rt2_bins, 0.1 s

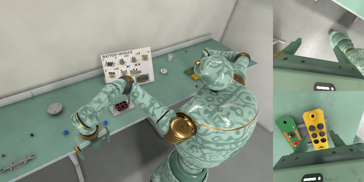R 419 -578 37, -1 0 -100, -100 4 1, 74. L 245 552 308, 0 0 -100, 0 -100 0, 110. Base. Camera -99 629 966, 53 -46 -71, -64 -77 2

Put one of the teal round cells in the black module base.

0 128 128 124 128 128 128 83 128 128 128 128 128 128 0 128 128 128
